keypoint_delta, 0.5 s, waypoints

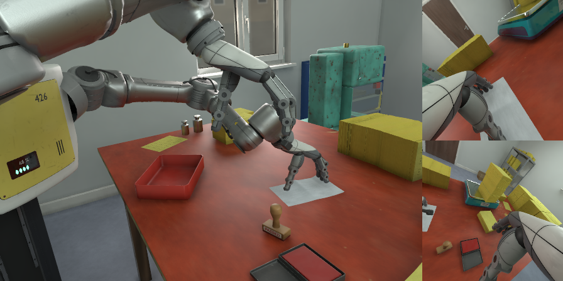R 58 154 514, 0 100 0, 95 0 -30, 104, tips 9 -10 133, 25 112 135, 7 113 135, -11 113 131. L 247 431 801, 3 100 -1, -95 3 -32, 104, tips 9 9 133, 25 -113 135, 6 -113 135, -11 -113 131. Camera 458, -3 33 94, 100 8 0

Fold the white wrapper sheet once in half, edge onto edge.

R500500500501501500501500500 L500508501500499498500499500t500501500i500500500m500500500r500501500
